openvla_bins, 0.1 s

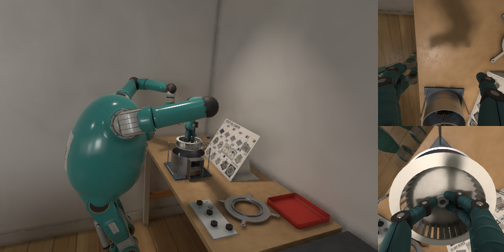R -2 99 1355, -8 96 26, 38 -21 90, 10, tips 0 -14 144, 12 13 146, -12 14 146. L -136 -21 1604, -8 96 26, 92 -3 38, 126, tips 0 75 146, 12 -75 146, -12 -74 147. Base. Camera 615, 8 -96 -25

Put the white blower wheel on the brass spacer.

128 138 131 128 128 128 0 128 128 128 128 128 128 128 128 128 128 128 128 128 128 128 255 128 128 128 128 128 128 128 128 128 128 128 128
